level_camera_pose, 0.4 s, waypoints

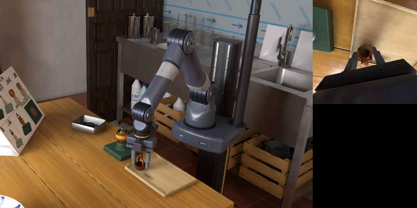R -19 755 1260, 0 100 1, 95 0 -32, 45. Camera 786, 2 36 93, 100 -6 0
R495689565500600501595500468045

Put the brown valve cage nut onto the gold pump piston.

R493677569500600500599500484034
